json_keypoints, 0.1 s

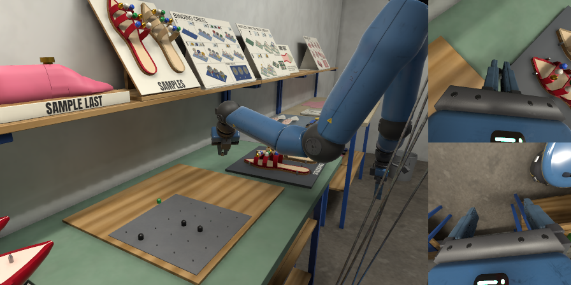R 101 -538 647, 0 0 -100, 0 100 0, 94. L 618 -18 901, 40 -50 -77, -79 -61 0, 12. Base. Camera 82 894 1243, 51 -81 -28, -85 -53 0
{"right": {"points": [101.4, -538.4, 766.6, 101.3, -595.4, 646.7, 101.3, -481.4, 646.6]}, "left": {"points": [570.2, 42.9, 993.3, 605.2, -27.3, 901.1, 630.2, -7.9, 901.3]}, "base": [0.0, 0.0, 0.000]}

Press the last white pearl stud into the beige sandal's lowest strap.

{"right": {"points": [101.4, -538.5, 766.5, 101.4, -595.5, 646.5, 101.4, -481.5, 646.5]}, "left": {"points": [558.9, -5.2, 997.0, 588.6, -76.8, 904.8, 606.3, -66.6, 904.9]}, "base": [0.0, 0.1, 0.000]}
